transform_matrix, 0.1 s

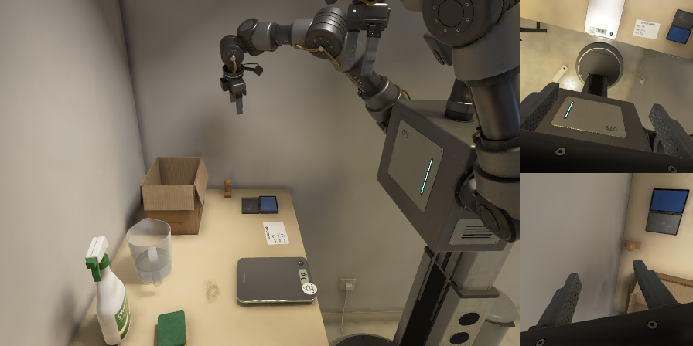R 593 -410 1304, -6 -38 -92, -32 88 -34, 64. L 317 -6 1513, 0 0 -100, 0 -100 0, 110. Camera 574 720 1623, -6 -88 -47, -100 5 3
right matrix: -0.944 -0.324 -0.057 0.593 -0.280 0.881 -0.381 -0.410 0.174 -0.343 -0.923 1.304; gripper: 0.064
left matrix: 1.000 0.000 0.000 0.317 0.000 -1.000 0.000 -0.006 0.000 0.000 -1.000 1.513; gripper: 0.110

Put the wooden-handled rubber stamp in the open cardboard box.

right matrix: -0.834 -0.552 -0.013 0.593 -0.519 0.792 -0.322 -0.411 0.188 -0.262 -0.947 1.268; gripper: 0.061
